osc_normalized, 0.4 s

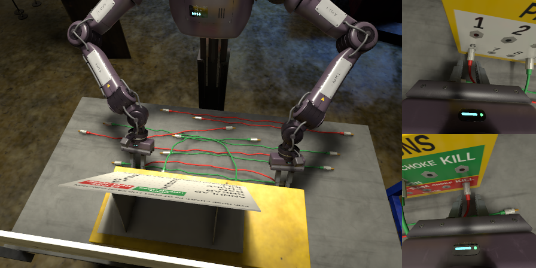R 570 -210 94, 56 -3 -83, -6 -100 0, 27. L 564 331 93, 57 4 -82, 8 -100 0, 27. Base. Camera 937 102 956, -54 -9 -84, -15 99 -1

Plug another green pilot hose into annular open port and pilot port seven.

[-0.281, -0.101, 0.009, 0.008, 0.019, -0.433, 0.43, -0.277, 0.061, 0.004, -0.007, 0.022, 0.448, 0.43, 0.000, 0.000, 0.000]
